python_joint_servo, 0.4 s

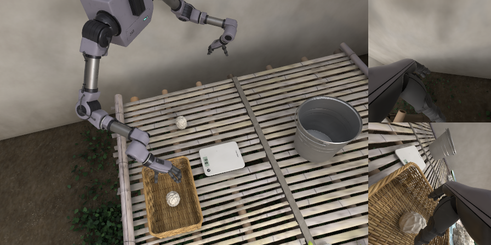R joints -9 40 92 44 -39 -46, 463 -513 157, 27 -36 -89, 80 59 0, 96, tips 15 -10 124, 25 98 127, 5 103 125, -16 104 122, -38 96 106. L joints 3 36 74 -156 111 -15, 298 469 102, 7 6 -100, 99 -10 7, 96, tips 15 12 123, 26 -105 124, 5 -106 125, -16 -106 122, -40 -102 103. Torso joints 598. Base. Camera 900 -866 1322, -36 47 -81, 87 47 -12
right.servo_j([-0.153, 0.691, 1.612, 0.772, -0.673, -0.811])
right.gripper.move(0.096)
right.move_thumb(0.015, -0.010, 0.124)
right.move_index(0.025, 0.098, 0.127)
right.move_middle(0.005, 0.103, 0.125)
right.move_ring(-0.016, 0.104, 0.122)
right.move_little(-0.038, 0.096, 0.106)
left.servo_j([0.052, 0.626, 1.288, -2.718, 1.937, -0.263])
left.gripper.move(0.096)
left.move_thumb(0.015, 0.012, 0.123)
left.move_index(0.026, -0.105, 0.124)
left.move_middle(0.005, -0.106, 0.125)
left.move_ring(-0.016, -0.106, 0.122)
left.move_little(-0.040, -0.102, 0.103)
torso.move(0.598)
base.move(0.000, 0.000, 0.000)

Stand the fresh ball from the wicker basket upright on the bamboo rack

right.servo_j([-0.080, 0.638, 1.485, 0.810, -0.655, -0.932])
right.move_index(0.025, 0.103, 0.125)
right.move_middle(0.005, 0.104, 0.125)
right.move_ring(-0.015, 0.104, 0.121)
right.move_little(-0.039, 0.100, 0.104)
left.servo_j([0.054, 0.627, 1.286, -2.719, 1.937, -0.264])
